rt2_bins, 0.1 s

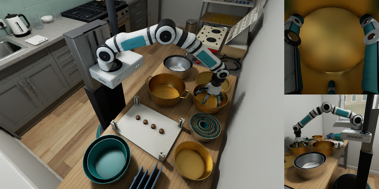R 654 328 45, 0 0 -100, 16 99 0, 158, tips 0 -90 147, 86 -27 147, 53 73 146, -53 73 146, -86 -28 146. Base. Camera 706 -472 835, -43 52 -74, 79 61 -3

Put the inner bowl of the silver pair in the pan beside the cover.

0 128 128 135 128 128 128 0 128 131 128 125 129 128 126 125 128 129 125 128 131 129 128 128 128 128
